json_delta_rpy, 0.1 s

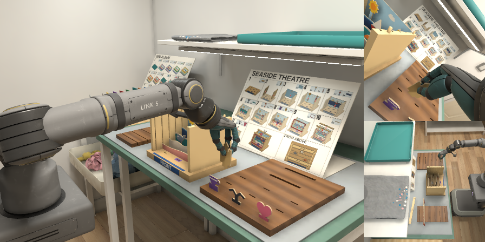R 485 -228 133, 14 1 -99, 99 0 14, 0, tips 13 35 104, 18 45 105, 2 46 106. Base. Camera -33 -779 445, 55 78 -29, 81 -58 -2

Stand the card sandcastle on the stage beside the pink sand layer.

{"arm": {"position": {"x": -8.3, "y": 20.2, "z": 10.8}, "rotation": {"roll": 0.1, "pitch": -0.1, "yaw": 0.0}}}
